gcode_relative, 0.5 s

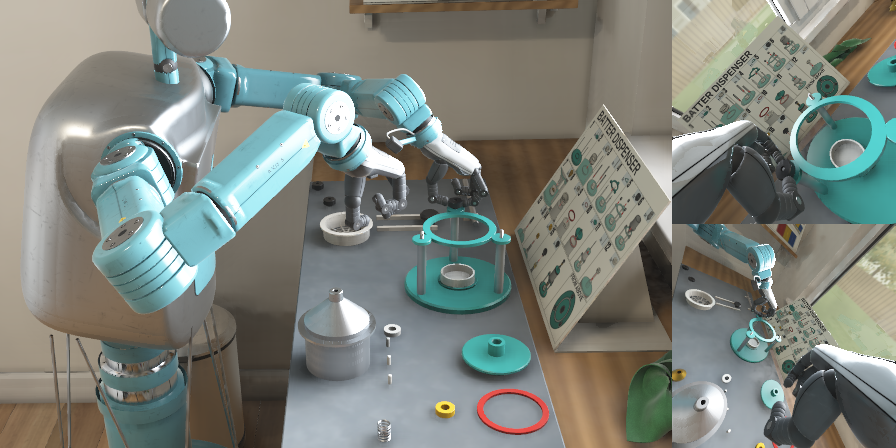R 450 -291 273, 0 0 -100, 77 64 0, 13, tips 17 27 106, 17 67 108, 6 43 74. L 597 63 127, -1 1 -100, -99 15 1, 11, tips 18 -27 106, 18 -63 107, 6 -44 73. Base. Camera 436 -1474 865, -3 89 -45, 100 2 -3

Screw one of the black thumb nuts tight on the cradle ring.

T1 G91 G1 X0.0 Y0.0 Z0.0 A0.0 B0.0 C0.0 S13.4
T2 G91 G1 X1.6 Y-2.2 Z-0.8 A0.2 B0.2 C-56.2 S0.0
T2 M100 (thumb) 0.5 -2.3 0.5
T2 M100 (index) 0.1 3.1 0.1
T2 M100 (middle) 0.1 -0.1 -4.4
